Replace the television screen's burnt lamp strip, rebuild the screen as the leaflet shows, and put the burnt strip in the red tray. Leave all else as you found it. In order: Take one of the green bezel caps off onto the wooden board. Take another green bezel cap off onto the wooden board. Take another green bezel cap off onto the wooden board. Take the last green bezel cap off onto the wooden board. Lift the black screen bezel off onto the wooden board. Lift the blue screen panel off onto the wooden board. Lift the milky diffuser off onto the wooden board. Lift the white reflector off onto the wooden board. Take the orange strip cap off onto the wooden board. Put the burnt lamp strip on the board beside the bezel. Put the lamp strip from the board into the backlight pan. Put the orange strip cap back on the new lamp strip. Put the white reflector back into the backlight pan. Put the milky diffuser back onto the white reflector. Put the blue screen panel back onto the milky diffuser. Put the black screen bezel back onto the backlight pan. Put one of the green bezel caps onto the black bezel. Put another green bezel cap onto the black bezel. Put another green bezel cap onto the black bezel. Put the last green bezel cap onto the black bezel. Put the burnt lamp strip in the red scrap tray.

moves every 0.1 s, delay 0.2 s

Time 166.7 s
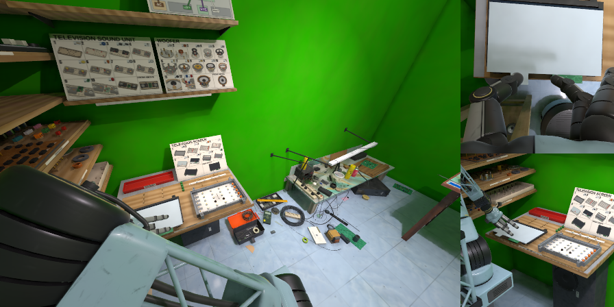C532 R391679362483588543592498540051t500462675i530624657m500536678r470624657e455531277

R543500532493500498500t500511500m500489500e521489539
R544500533493500498500t500511500m500489500e519492537
R542500532493499498500t500505500m500497500e517494533
R542500531493499498500t500506498i500498502m500491497r500498502e514496529
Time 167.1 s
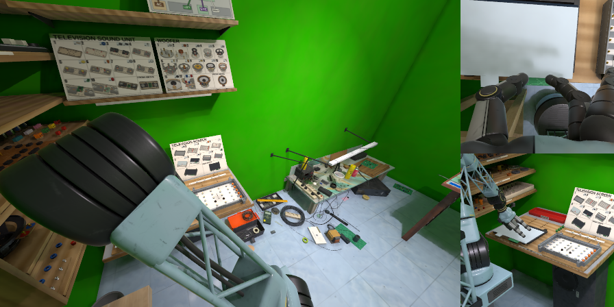C532 R409679375485593535592500540026t500474676i530624657m500523678r470624657e464526293

R541500532493500498500t500501500i500500499m500498500r500500499e510499526
R540499533493500498500t500503501m500497501e510501527
R541500533494500497500i500501499r500501499e512501530
R542501532494500497500t500503501e514501532
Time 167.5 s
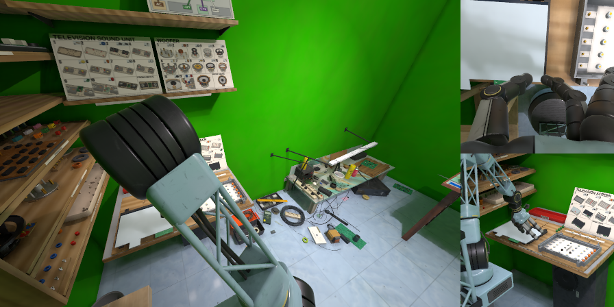C532 R424679387487596526592501540014t500479675i530624658m500516676r470624658e468525302

R543501531493500498500t500507498i500502498m500489496r500502498e514502532
R542501531493500498500t500501500i500503497m500499500r500503497
R542500531493500498500t500501500i500504496r500504496
R543500531493500498500t500499501
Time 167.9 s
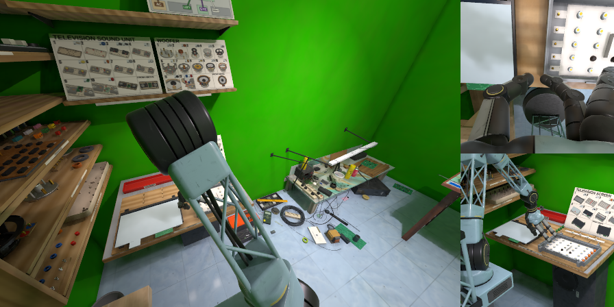C532 R442680400491598517592502540008t500482676i530621660m500514677r470621660e473526315

R544499532494500498500
R543498532494500498500i500503497
R539498530494500498500e513509529
R534499527495499498500e512510527
